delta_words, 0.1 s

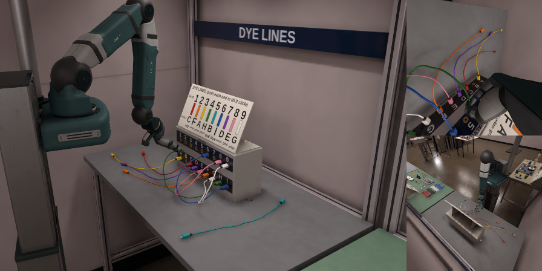R -110 560 1415, 81 58 10, -39 40 83, 1, tips 16 35 123, 16 58 124, 7 44 63. Base. Camera 737, 0 34 94, 100 1 0

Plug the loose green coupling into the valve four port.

R right 9 down 5 away 50 tipaway 1 ccw 4 tipright 2 close 1t503526489i505476488m500500500 B500500500
